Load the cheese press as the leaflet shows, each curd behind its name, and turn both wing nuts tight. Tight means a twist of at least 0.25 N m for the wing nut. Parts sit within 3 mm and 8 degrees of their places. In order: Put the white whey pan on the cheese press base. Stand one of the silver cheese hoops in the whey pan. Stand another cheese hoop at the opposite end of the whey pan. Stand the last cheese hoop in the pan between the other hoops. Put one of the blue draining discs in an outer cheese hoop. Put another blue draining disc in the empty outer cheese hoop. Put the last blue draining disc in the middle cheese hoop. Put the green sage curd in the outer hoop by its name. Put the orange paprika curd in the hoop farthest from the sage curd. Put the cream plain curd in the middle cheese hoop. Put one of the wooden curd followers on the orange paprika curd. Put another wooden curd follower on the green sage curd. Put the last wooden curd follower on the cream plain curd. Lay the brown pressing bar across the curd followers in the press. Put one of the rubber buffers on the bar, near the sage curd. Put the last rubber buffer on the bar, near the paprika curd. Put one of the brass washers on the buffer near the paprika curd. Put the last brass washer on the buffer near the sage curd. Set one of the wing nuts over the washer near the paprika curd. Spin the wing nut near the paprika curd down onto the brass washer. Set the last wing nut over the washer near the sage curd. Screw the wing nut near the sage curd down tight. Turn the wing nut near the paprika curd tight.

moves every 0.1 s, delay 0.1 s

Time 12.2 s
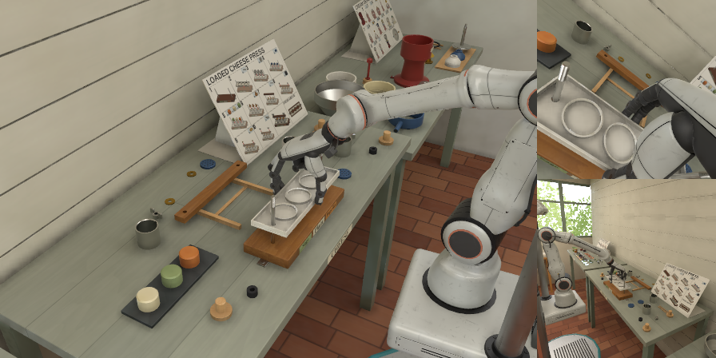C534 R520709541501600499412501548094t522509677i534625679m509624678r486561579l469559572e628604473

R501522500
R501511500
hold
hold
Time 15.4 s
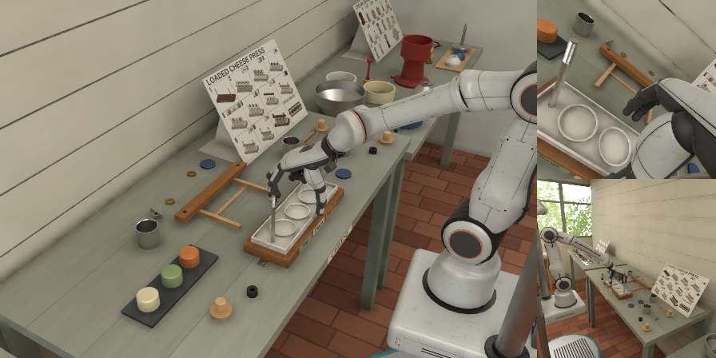C534 R520714542499600502412499548110t521501677i534632678m509633678r486557592l469556583e625604475

R486497547499501499500l501499501
R486498549
R487497549
R489498549501501501500
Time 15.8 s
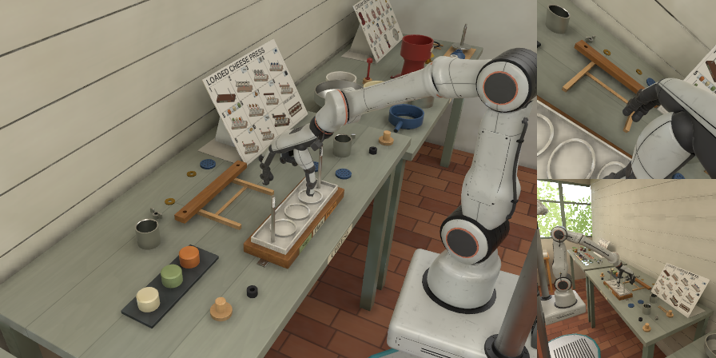C534 R514713562501600500413501549110t521501677i534632678m509632678r486557594l470555585e612603485

R492497549
R495497550501501501500
R498497550
R501497551501502501500
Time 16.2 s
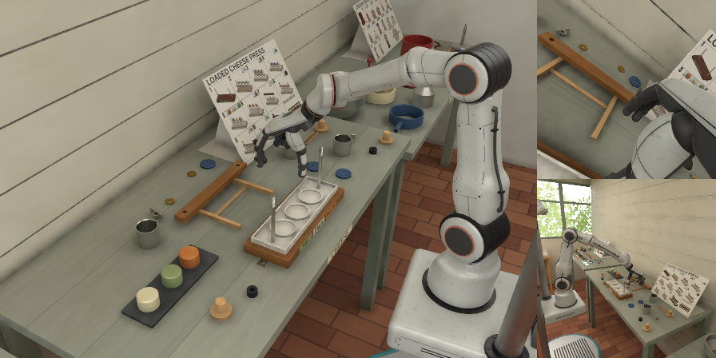C534 R510712583501600499413501550110t521501677i534632678m509632678r486557594l470555585e602605498

R505497549
R509497548
R512497548
R514497547501501500500
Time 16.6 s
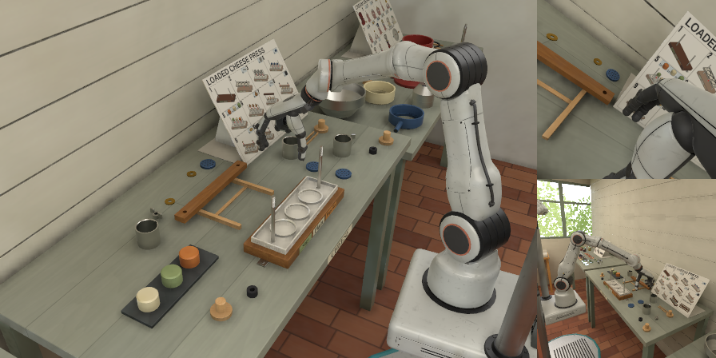C534 R512711605500600499414501551110t521501677i534632678m509632678r486557594l470555585e596610512

R514497546
R512498539501501501500
R509498529
R506498518
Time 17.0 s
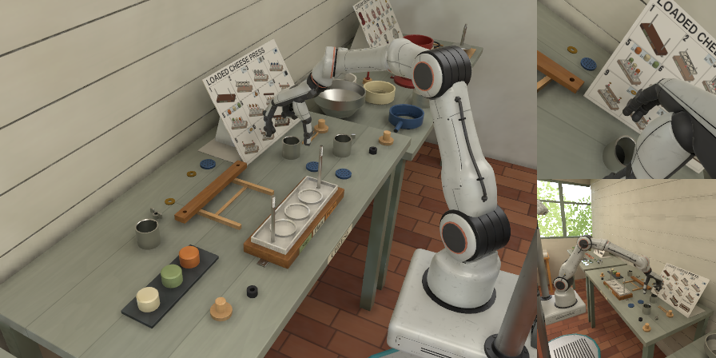C534 R517710622501600499414501551110t521501677i534632678m509632678r486557594l470555585e593616524

R503498508
R501498500501501500500
hold
hold
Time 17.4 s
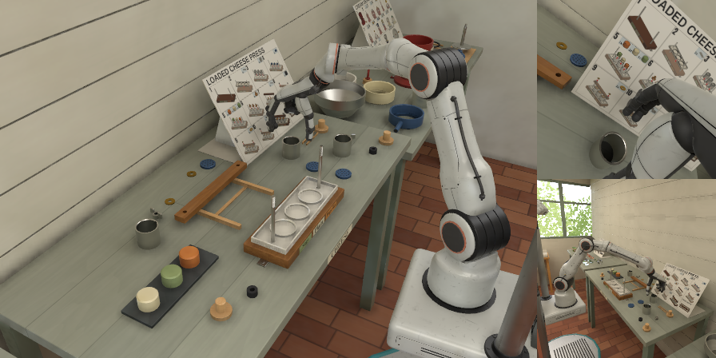C534 R519710630500600499415500552110t521501677i534632678m509632678r486557594l470555585e593618527

R501506498t500505500i500495500m500494500
R502512498t500510500i500489500m500489500
R502512498t500511500i500488500m500488500
R502510498t500510500i500489500m500489500
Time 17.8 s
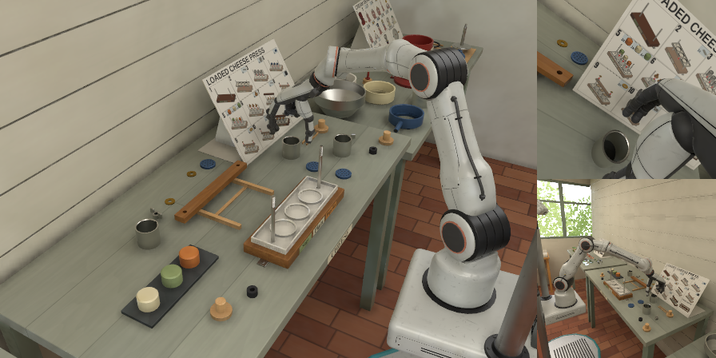C534 R519713629500600500415500552100t522506677i534627678m509626678r486557594l470555585e593618527

R501514499t500508500i500495500m500495500
R500518499t500502500i500496500m500496500
R501516499t500503500
R501510498i500497500m500497500
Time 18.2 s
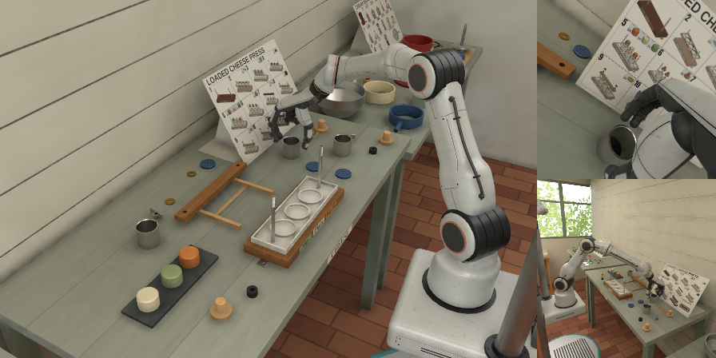C534 R519720629500600500415500552079t522516677i533616678m509617678r486557594l470555585e592619528

R501504499t500501500i500499500m500499500
Rt500503500i500499500m500498500
Rt500501500i500501500m500501500
hold
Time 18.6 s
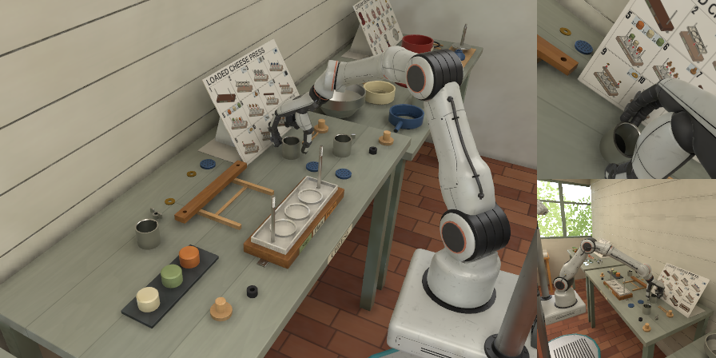C534 R519723629500600500415500552075t522518677i533614678m509614678r486557594l470555585e592620529

hold
hold
hold
R501498498
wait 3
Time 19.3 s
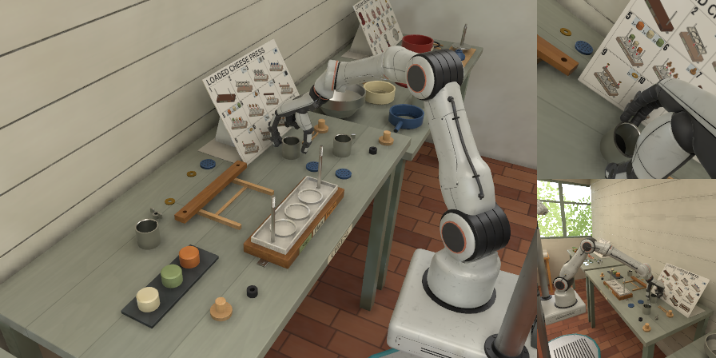C534 R520722629500600500415500552075t522519677i533615678m509615678r486557594l470555585e592620529

Rt500502500i500497500m500497500
Rt500505500i500495500m500495500
Ri500495500m500495500
Rt500504500i500495500m500495500
Rt499504500i500495500m500495500
Rt499504500i500495500m500495500
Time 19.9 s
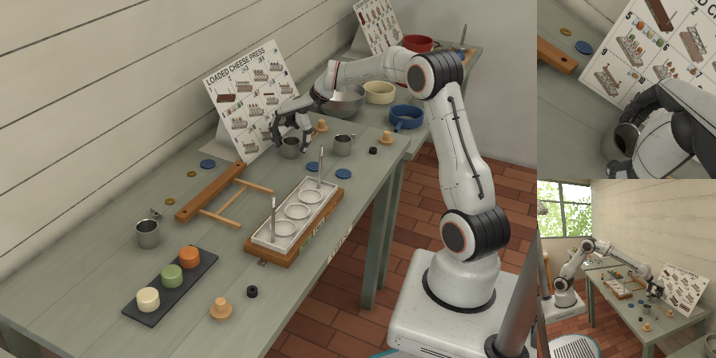C534 R520722629500600500415500552065t522523677i533609678m509609678r486557594l470555585e592620529

Rt500504500i500495500m500495500
Rt500504500i500495500m500495500
Rt500505500i500495500m500495500
Rt500506499i500498499m500498499
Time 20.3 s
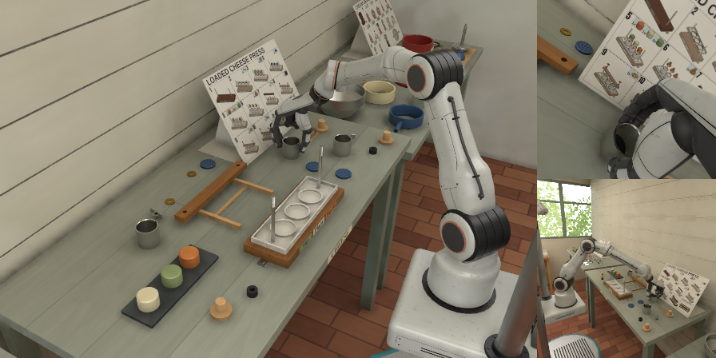C534 R519722629500600500415500552056t521527677i533604678m509604678r486557594l470555585e592620529

Rt501515497i499494499m500495498r500501496l500501497
Rt502524495i499490498m500491497r500500496l501500496
Rt502525495i499488498m500489497r500500496l501501496
Rt502525494i499486497m500487496r500500496l501501496
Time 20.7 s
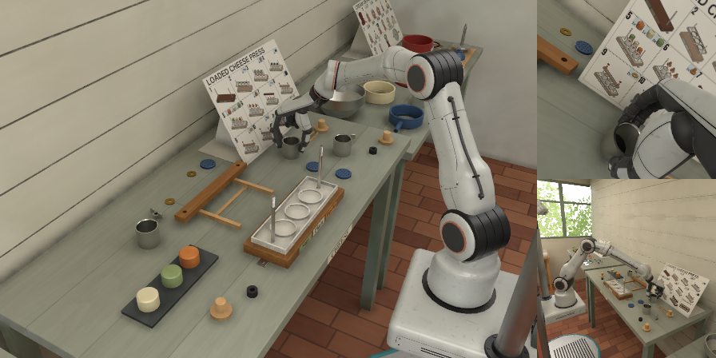C534 R520722629500600500415500552052t521530677i534603678m509603678r486557590l470556581e592620529

Rr500500496
Rr500501496l500501497
R500498499r499501496l500501497
R500496499
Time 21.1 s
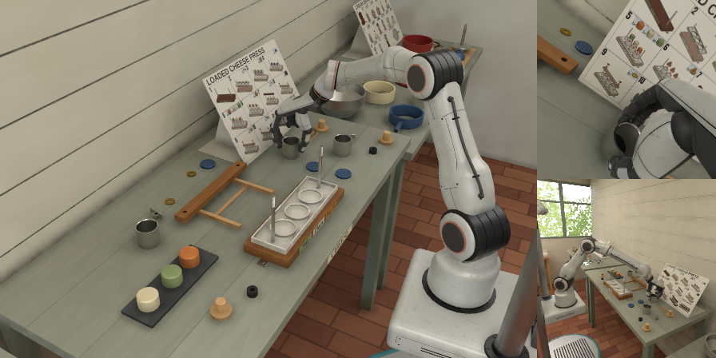C534 R520722629500600500415500552052t522530676i534603678m509603678r486558585l470557577e592620529

R500486497r499501496l500501497
R500473494500498500500
R500462484501494500500l500501497
R499457474500491500500r500502498
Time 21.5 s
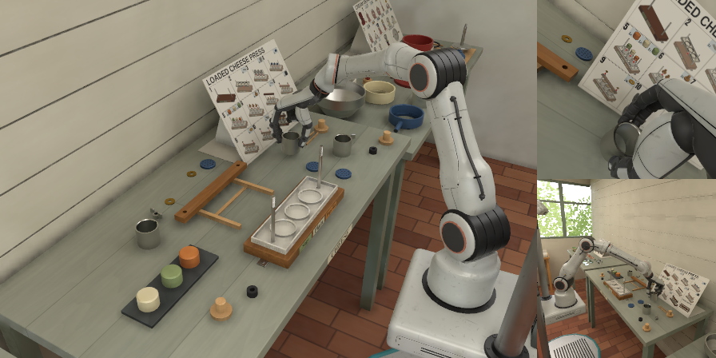C534 R519715627500600500414500551052t522530676i534603678m509603678r486559581l469558574e593618527

R498456469500490500500
R498456469499489500500
R498455467499488499500
R499456467499489499500
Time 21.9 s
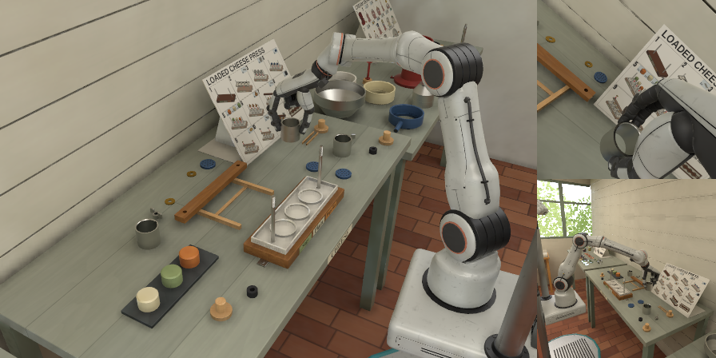C534 R518696614500600501407499536052t522530676i534602678m509603678r486560580l469559572e597612517

R498457467499489500500
R498459465498488500500
R498468459498487499500
R498478452499486500500
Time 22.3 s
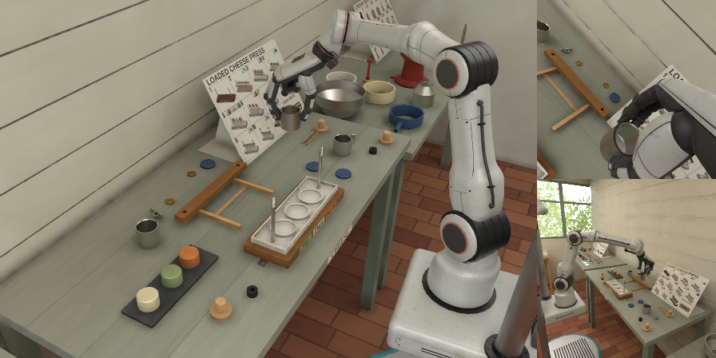C534 R517679600500600501402500520052t522530676i534602678m509603678r486560580l469559572e601608508

R502490448499484500500
R508496447498484499500
R516500449498484499500
R524501452498485500500
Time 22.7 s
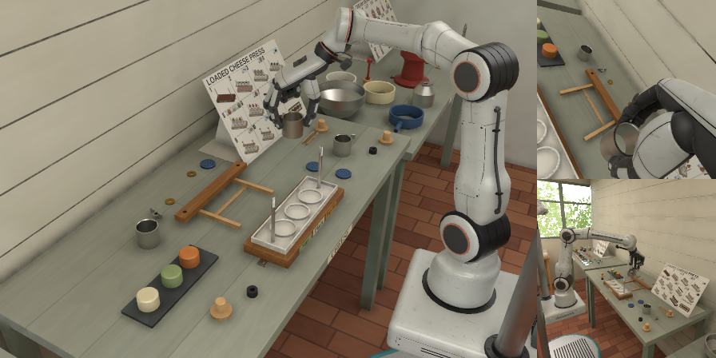C534 R518675578500600501400500498052t522530676i534603678m509603678r486560580l469559572e606605497

R526509456498484500500
R524519461498484499500
R517534473498487499500
R510545485498492499500
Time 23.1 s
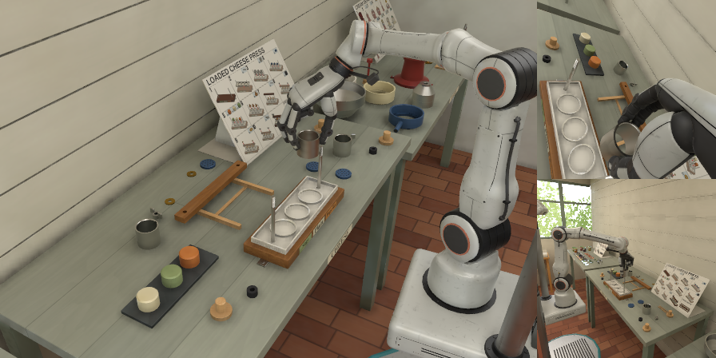C534 R528681560499600502403500475052t522530676i534602678m509603678r486560580l469559572e613603486

R504552494498494499500
R501549498499495499500
R501540500499496499500
R501528500500497500500
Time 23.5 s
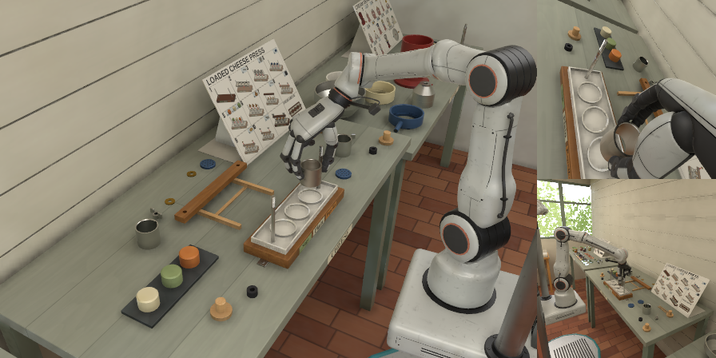C534 R530702558500600500406500466052t522530676i534602678m509603678r486560580l469559572e611603489

R501515500
hold
hold
hold
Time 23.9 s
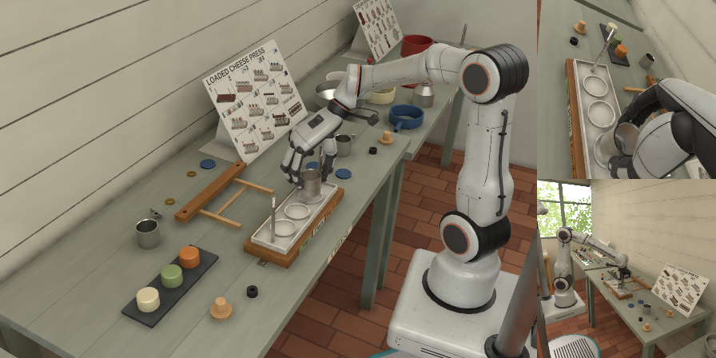C534 R530708558500600500406500465052t522530676i534602678m509603678r486560580l469559572e609604493

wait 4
R500500500
hold
hold
R501499500
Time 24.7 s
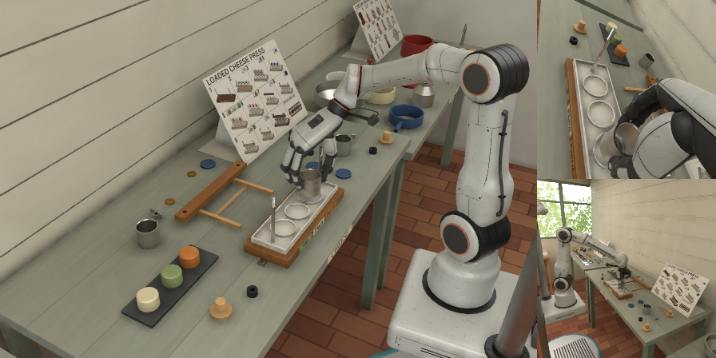C534 R530708558500600500406500465052t522530676i534602678m509603678r486560580l469559572e609604493

R501500500
R501502500
R501504500499500500500
R501504500
R501504500
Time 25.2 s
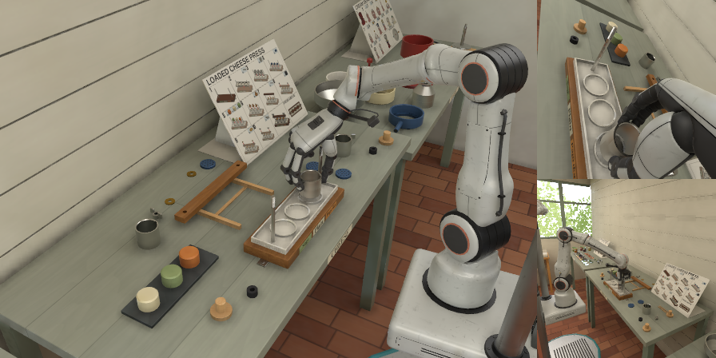C534 R530709558500600499406500465052t522530676i534602678m509603678r486560580l469559572e608604493

R502504499
R501505499
R501505499
R501504500
